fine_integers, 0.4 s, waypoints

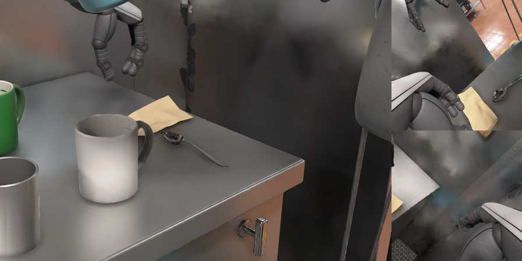R 398 -97 216, 0 0 -100, 100 0 0, 96, tips 15 -12 123, 21 106 124, 4 106 125. L 500 194 112, 0 0 -100, 0 100 0, 25, tips 15 -27 124, 21 -66 125, 4 -67 125. Camera -209 740 400, 65 -65 -40, -70 -71 2
39829,-9662,21588,-22214,-22214,-4,9600,1500,-1199,12308,2123,10561,12426,403,10631,12534,49980,19410,11177,-35,31415,31,2466,1509,-2674,12419,2132,-6626,12498,408,-6654,12530

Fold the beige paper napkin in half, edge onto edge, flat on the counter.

39822,-9659,21585,-22214,-22214,-2,9600,1500,-1198,12309,2123,10560,12426,403,10630,12534,49932,18405,10985,-2109,31214,-284,5494,1501,-980,12421,2133,-8364,12501,407,-8376,12534
